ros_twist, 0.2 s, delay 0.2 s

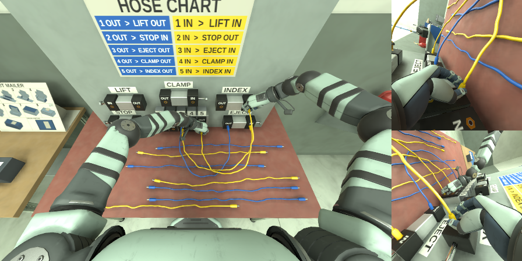R 599 -258 1052, 34 3 -94, -7 100 0, 7, tips 14 31 104, 18 50 105, 5 50 105, -9 36 47. L 599 -32 866, 35 -2 -94, 4 100 0, 7, tips 16 -31 103, 21 -50 106, 8 -50 104, -8 -35 47. Base. Head 0 54. Camera 120 -1 1546, 59 0 -81, 0 -100 0

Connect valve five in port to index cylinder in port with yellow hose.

right_twist: {linear: {x: 0.009, y: -0.005, z: 0.002}, angular: {x: 0.01, y: 0.01, z: 0.04}}
right_gripper: {position: 0.000}
right_thumb: {thumb_x: 0.000, thumb_y: 0.000, thumb_z: 0.000}
right_index: {index_x: 0.000, index_y: 0.000, index_z: 0.000}
right_middle: {middle_x: 0.000, middle_y: 0.000, middle_z: 0.000}
right_ring: {ring_x: 0.000, ring_y: 0.000, ring_z: 0.000}
left_twist: {linear: {x: 0.009, y: 0.001, z: 0.006}, angular: {x: 0.04, y: 0.02, z: -0.04}}
left_gripper: {position: 0.000}
left_thumb: {thumb_x: -0.006, thumb_y: 0.008, thumb_z: 0.006}
left_index: {index_x: 0.000, index_y: 0.000, index_z: 0.000}
left_middle: {middle_x: 0.000, middle_y: 0.000, middle_z: 0.000}
left_ring: {ring_x: 0.000, ring_y: -0.005, ring_z: 0.000}
cmd_vel: {linear: {x: 0.000, y: 0.000}, angular: {z: 0.00}}
head: {pan: 0.00, tilt: 0.00}
